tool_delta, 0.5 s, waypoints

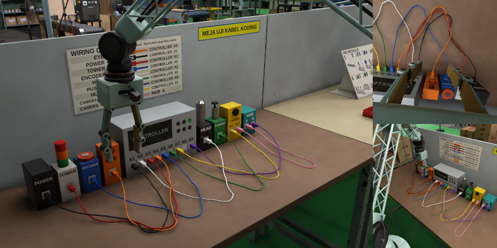R -211 517 1079, -4 100 3, -79 -1 -61, 90. Base. Camera 1540, -1 37 93, 100 2 0

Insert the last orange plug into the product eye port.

R556500449501506500501 B500500500
